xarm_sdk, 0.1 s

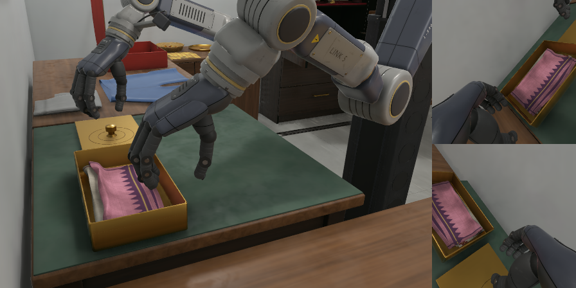R 636 -100 101, 0 2 -100, 95 32 1, 41, tips 15 19 124, 21 75 126, 4 75 126, -13 76 122, -28 78 109. L 626 234 113, -1 -2 -100, -91 41 0, 46, tips 15 -16 124, 21 -77 125, 4 -77 126, -13 -78 122, -28 -80 109. Base. Camera 804 659 359, -45 -80 -41, -88 48 1
right.set_servo_cartesian([635.6, -99.8, 100.6, 179.5, -1.3, 108.6])
right.set_gripper_position(365)
right.move_thumb(15.1, 18.7, 124.4)
right.move_index(21.1, 74.8, 125.6)
right.move_middle(3.5, 75.1, 125.5)
right.move_ring(-12.6, 75.9, 121.6)
right.move_little(-28.0, 77.6, 109.4)
left.set_servo_cartesian([625.5, 233.5, 113.4, -179.8, -1.4, -114.2])
left.set_gripper_position(406)
left.move_thumb(15.1, -16.5, 124.2)
left.move_index(21.3, -77.2, 125.0)
left.move_middle(3.7, -77.3, 125.6)
left.move_ring(-12.7, -77.8, 121.8)
left.move_little(-27.9, -79.9, 108.9)
base.move(0.0, 0.0, 0.0)

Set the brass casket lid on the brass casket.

right.set_servo_cartesian([628.0, -127.7, 98.9, 179.6, -0.8, 110.0])
right.set_gripper_position(388)
right.move_thumb(15.1, 17.5, 124.4)
right.move_index(21.1, 75.5, 125.9)
right.move_middle(3.5, 76.6, 125.5)
right.move_ring(-12.5, 76.6, 121.5)
right.move_little(-28.0, 79.0, 109.4)
left.set_servo_cartesian([606.4, 248.5, 113.5, -179.8, -0.7, -114.2])
left.set_gripper_position(433)
left.move_thumb(15.1, -15.5, 124.2)
left.move_index(21.3, -78.2, 125.0)
left.move_middle(3.7, -78.3, 124.6)
left.move_ring(-12.6, -78.8, 121.8)
left.move_little(-27.9, -80.9, 108.9)
base.move(0.0, -0.1, 0.0)
